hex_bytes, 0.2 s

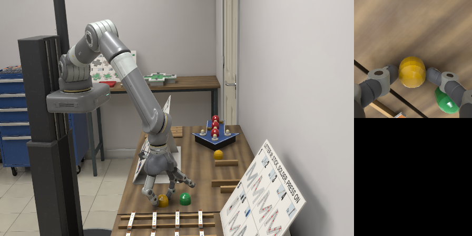R -74 670 1310, 2 100 2, 72 -3 69, 39, tips 0 -33 176, 30 123 158, 0 29 178, -30 123 158. Base. Camera 700, -1 28 96, 100 3 0

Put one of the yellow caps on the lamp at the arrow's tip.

7FF8017D9800800800DD28008977C98007C08348007207A68007A284A800800800
